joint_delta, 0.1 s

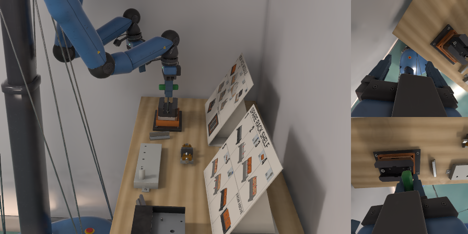R joints -42 23 83 0 -105 34, 444 111 1012, 0 0 -100, 14 -99 0, 22. L joints 29 -19 137 0 -111 -1, 294 334 1051, 11 6 -99, 47 -88 0, 94. Torso joints 845. Base. Camera 499 -1695 1700, -1 92 -40, 100 3 4

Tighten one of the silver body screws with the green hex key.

R500501498500500790478 B500500500
